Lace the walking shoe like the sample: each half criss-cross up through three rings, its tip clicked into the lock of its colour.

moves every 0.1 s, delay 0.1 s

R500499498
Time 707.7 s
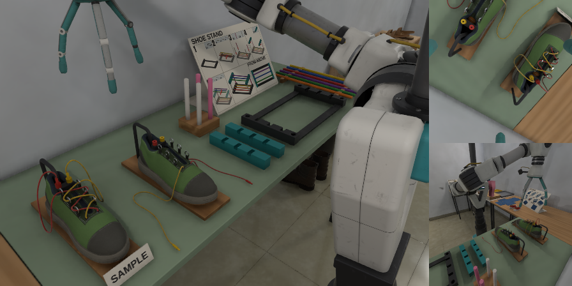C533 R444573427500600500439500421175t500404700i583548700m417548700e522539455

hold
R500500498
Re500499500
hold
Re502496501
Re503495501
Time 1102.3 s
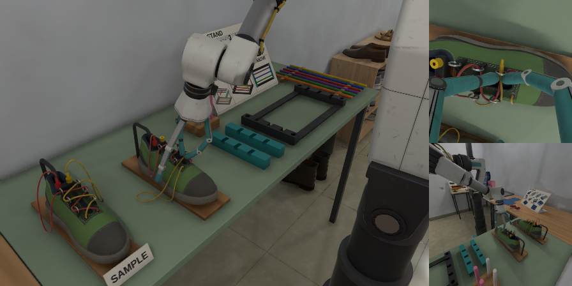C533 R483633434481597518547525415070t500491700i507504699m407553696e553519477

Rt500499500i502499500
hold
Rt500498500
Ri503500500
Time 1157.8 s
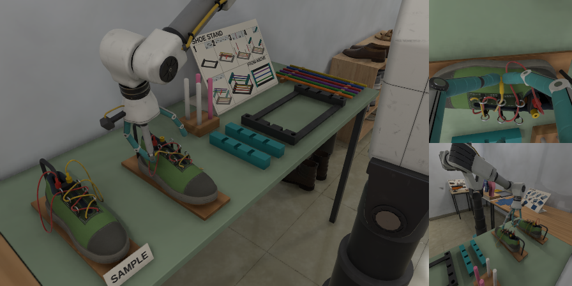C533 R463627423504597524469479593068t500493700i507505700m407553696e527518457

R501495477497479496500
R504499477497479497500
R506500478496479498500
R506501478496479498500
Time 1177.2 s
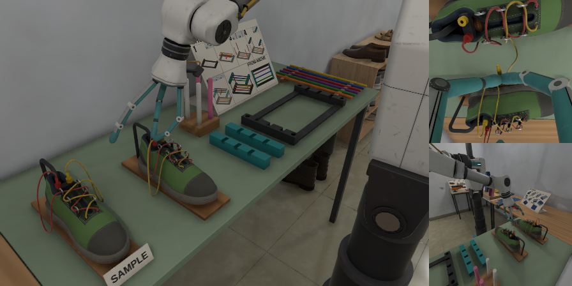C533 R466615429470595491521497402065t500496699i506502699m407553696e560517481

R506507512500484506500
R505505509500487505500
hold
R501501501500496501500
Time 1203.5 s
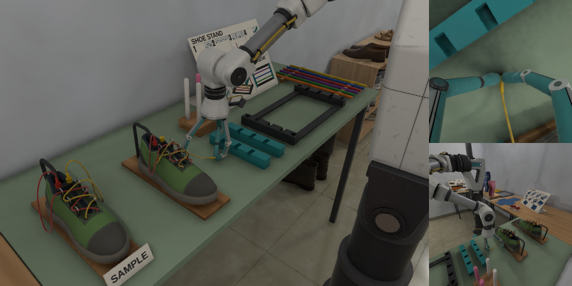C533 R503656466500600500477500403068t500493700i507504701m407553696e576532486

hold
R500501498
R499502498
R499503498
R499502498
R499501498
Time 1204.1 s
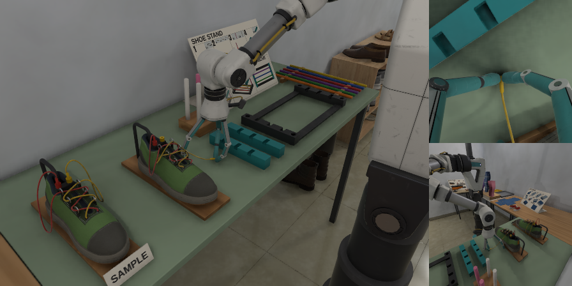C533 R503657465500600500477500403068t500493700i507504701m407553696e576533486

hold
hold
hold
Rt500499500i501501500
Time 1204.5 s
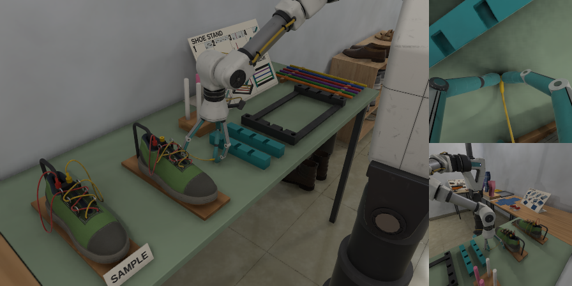C533 R503657465500600500477500403068t500493700i508504701m407553696e576533485

hold
Rt500499500
Rt500499500i502501500
hold
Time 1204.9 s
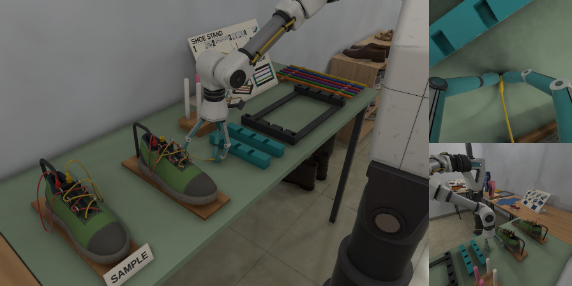C533 R503657465500600500477500403070t500492700i508505701m407553696e576533485

Rt500499500
Rt500499499i502501500
Ri503501500
Rt500499500
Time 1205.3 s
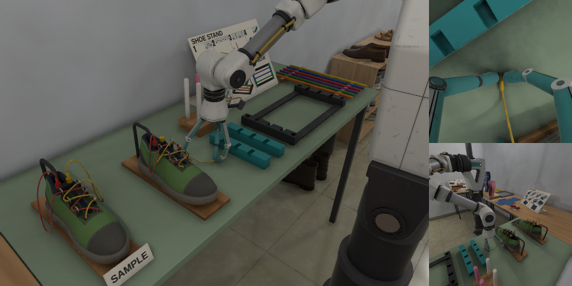C533 R503657465500600500477500403072t500491700i509506700m407553696e576533485

Rt500497500
hold
Ri500500501
Rt500497501
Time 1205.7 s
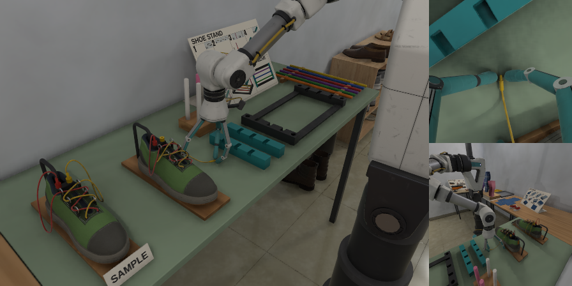C533 R503657465500600500477500403075t500488699i512506700m407553696e576533485

Rt500497501
Ri499501500
Rt500499500
hold
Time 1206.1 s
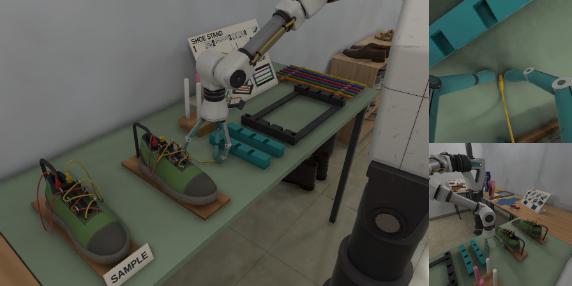C533 R503657465500600500477500403077t500485700i511506701m407553696e576533485

Ri500501500
hold
Ri501501500
hold
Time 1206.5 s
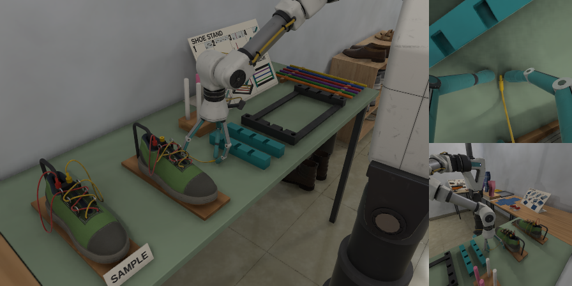C533 R503657465500600500477500403077t500484700i511507701m407553696e576533485

Ri502501501
R500496498500501501500i502500501
R500493498500502501500
R500487499500505501500e504492502
R500483500500509500500i500500499
R500481500500515500500i500501499
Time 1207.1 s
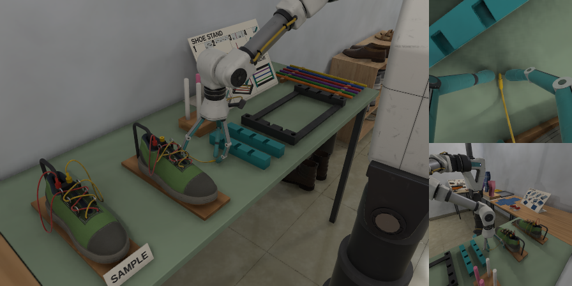C533 R503656465499600500475500403078t500484700i513507701m407553696e577532486

R500481499500520500500i500501499
R500484498500523500500i501501499
R499487498500524500500
R500492498500525500500
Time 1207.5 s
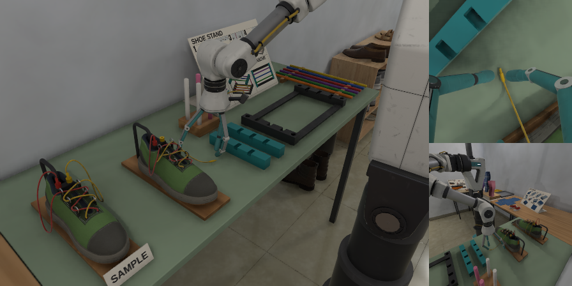C533 R503650465499600500459499409078t500484700i513507700m407553696e579529486

R500495498500525500500
R500497498500525500500
R500497498500524500500e501501500
R499497498500524500500
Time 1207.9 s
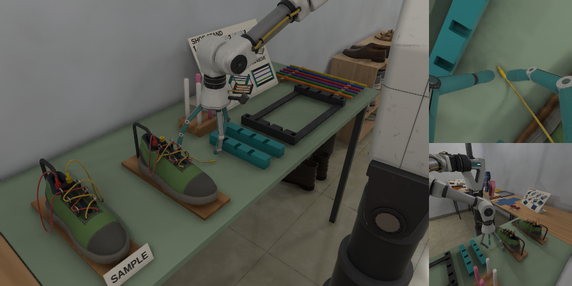C533 R502648465499600500431499427079t500484700i513508700m407553696e580530487

R499497498500524500500
R500498498500525500500
R500497499500525500500
R501497499500525500500
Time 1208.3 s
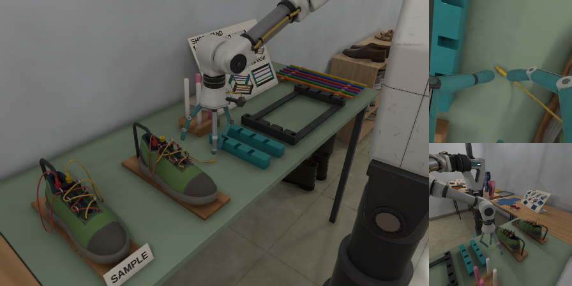C533 R502647465499600500414499450079t500484700i513508700m407553696e580531487

R501497499500524500500
R501498498500524500500e502501500
R500498498500524500500
R499497498500524500500
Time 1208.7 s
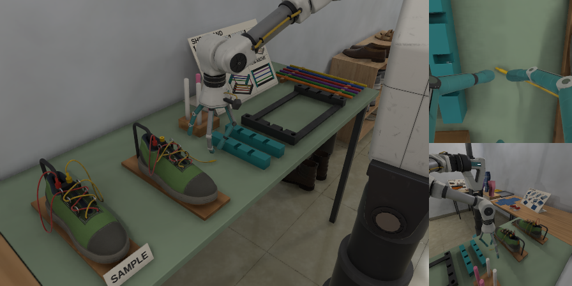C533 R502647465499600500403499476079t500484700i513508700m407553696e581532487

R499497498500524500500
R500497498500525500500
R500498498501525500500
R500499498501525500500
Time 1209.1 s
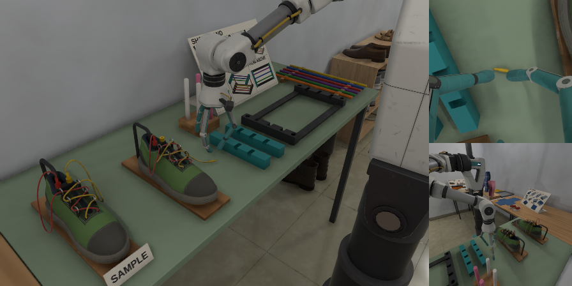C533 R502646465499600500400499501079t500484700i513508700m407553696e581533487

R500500498501524500500
R499499498502524500500e499502500
R500500498502524500500
R500499498502524500500
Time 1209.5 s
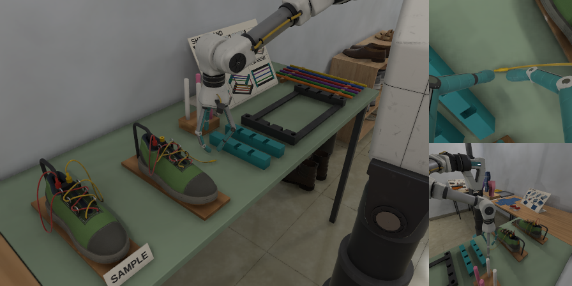C533 R502646464500600501406499533079t500484700i513508700m407553696e582534486

R499499498501524500500
R499499498501524500500
R499500499502525499500
R500500499502525499500
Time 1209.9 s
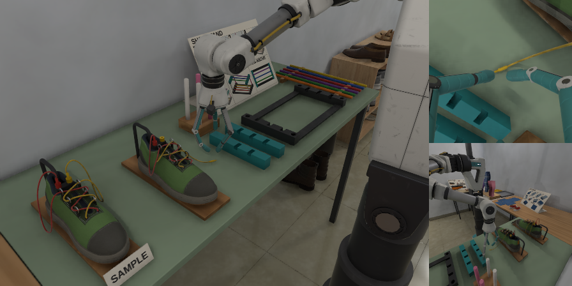C533 R501646464501600503419499558079t500484700i513508700m407553696e581536486

R500500499502525500500e498503499
R500499498502524500500
R500499498502524500500
R500499498502524500500
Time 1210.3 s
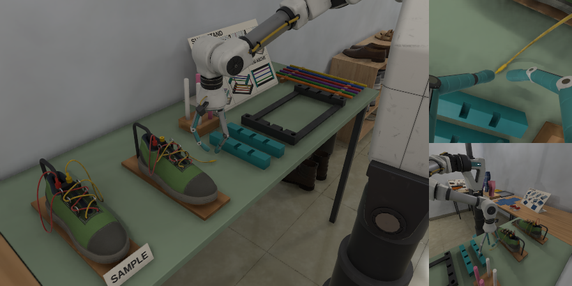C533 R501647464502600505439498580079t500484700i513508700m407553696e580537486

R500500499501524500500
R500500498502524499500
R499501498503524498500
R498502498504524497500e488504496
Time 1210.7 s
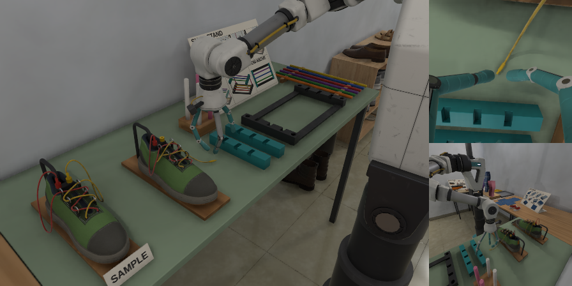C533 R501647465504600505464496593079t500484700i513508700m407553696e580539485

R498503498504524496500
R498503498505524495500
R499503498505523495500
R499502498504520496500
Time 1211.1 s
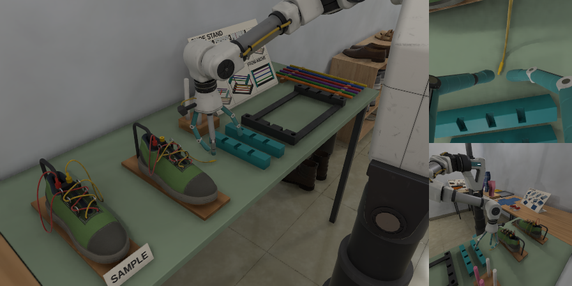C533 R501648465510599508491493599079t500484700i513508700m407553696e575540484

R499501498503516497500
R499500498502510498500
hold
hold
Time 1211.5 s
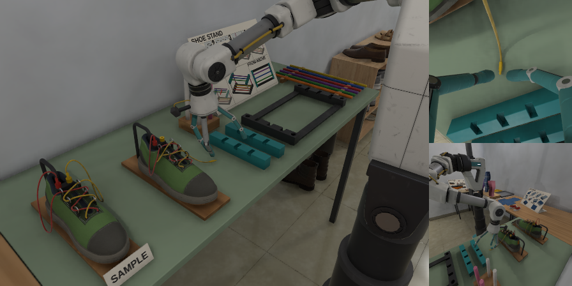C533 R501649464516598509511489599079t500484700i513508700m407553696e571542482

hold
Rm494504497
Rm490506494
Rm490506494
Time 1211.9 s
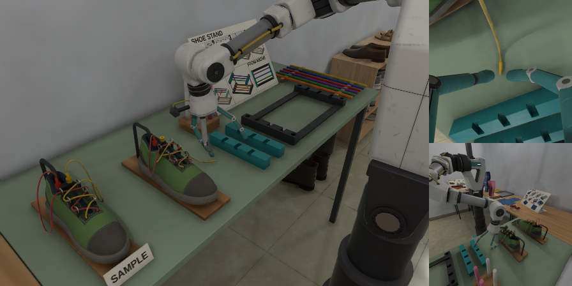C533 R501649464517598509513489599082t500484700i513508700m404555694e571542482

Rm490506494
Rm490506493
Rm491506493
Rm492504494
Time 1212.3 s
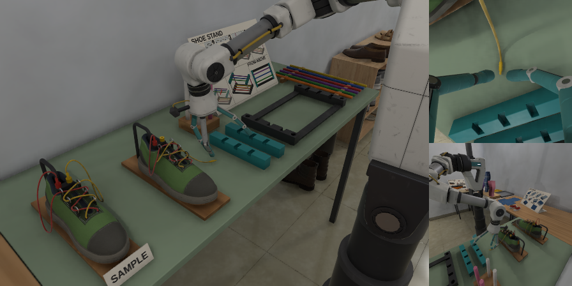C533 R501649464517598509512489599092t500484700i513508700m391563686e571542482

Rm494503496
Rm497502497
hold
hold
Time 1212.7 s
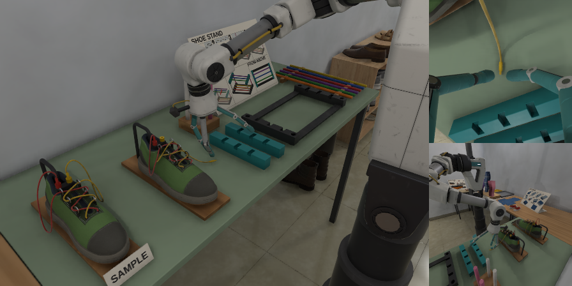C533 R501649464517598509512489599097t500484700i513508700m384567680e571542482

R500500499
R500502499501501499500
R500506498
R500508498501501498500
R500510498501501498500
